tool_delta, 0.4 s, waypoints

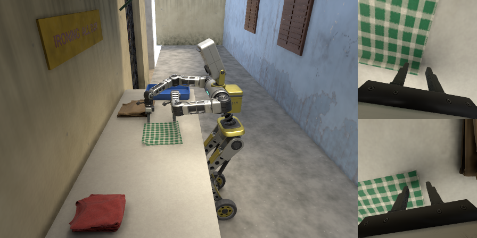R -248 884 1742, -6 100 -4, -9 3 100, 44. L -43 884 1757, -4 100 -4, -8 4 100, 44. Base. Camera 923, 0 45 89, 100 1 0

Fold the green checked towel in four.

R499501524502500500500 L500501523501499500500 B500500500
